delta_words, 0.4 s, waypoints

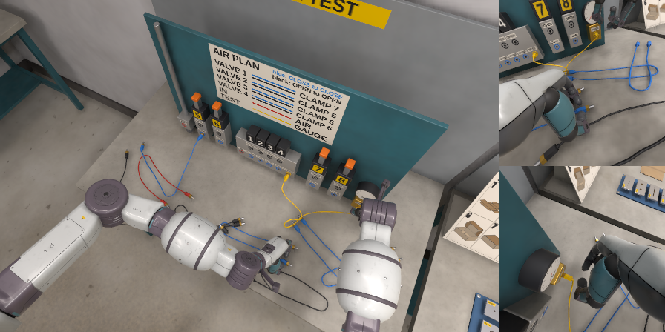R 347 1045 349, -30 83 46, 77 50 -40, 9, tips 24 37 133, 26 79 136, 9 55 93. L 88 1150 229, 28 95 -12, -46 2 -89, 7, tips 25 -38 133, 26 -78 135, 9 -54 93. Base. Camera 1949, -3 88 47, 100 3 0

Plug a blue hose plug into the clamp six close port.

R right 0 open 1i500501500m500500500 L right 0 tipaway 0 close 7t499495500i500505500 B500500500
